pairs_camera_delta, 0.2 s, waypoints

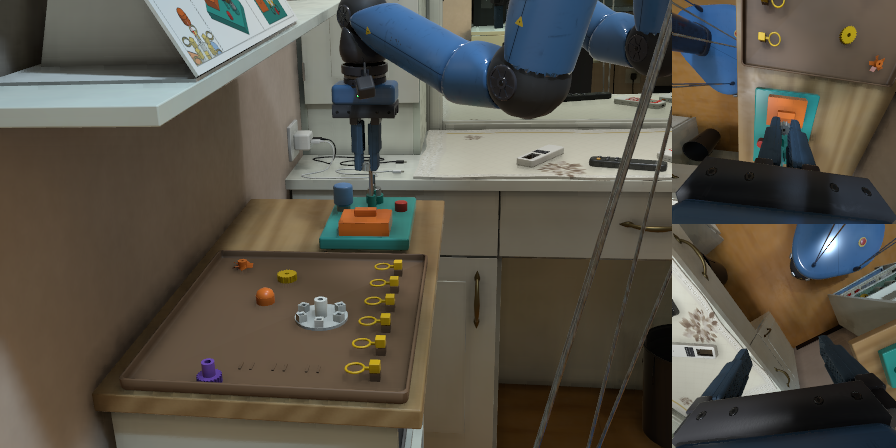R 366 -235 1533, 5 94 34, -48 32 -81, 94. L 48 -98 1241, 4 94 34, -98 -3 21, 13. Base. Camera 481, -5 -94 -34

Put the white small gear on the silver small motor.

R: position x=+0 y=+0 z=+0 | L: position x=+0 y=-27 z=+54 rotation rx=+0.3 ry=-2.8 rz=-1.2 grip=-13 | base forward=+0 left=+0 turn_left=+0.0
